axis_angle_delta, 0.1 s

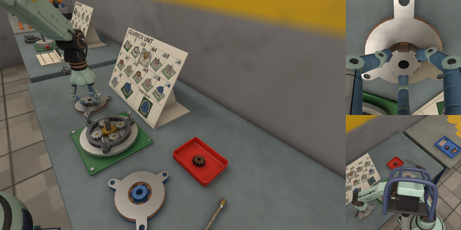R 231 437 27, 0 0 -100, 94 34 0, 38, tips 0 -27 147, 24 14 146, -23 14 146. Base. Camera 350 -281 465, 28 73 -62, 94 -33 3

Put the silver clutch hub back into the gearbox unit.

position: 0.0 0.0 0.2; gripper: 2.2; thumb: 0.0 2.5 -1.2; index: -2.9 -1.7 -1.8; middle: 2.9 -1.6 -1.7
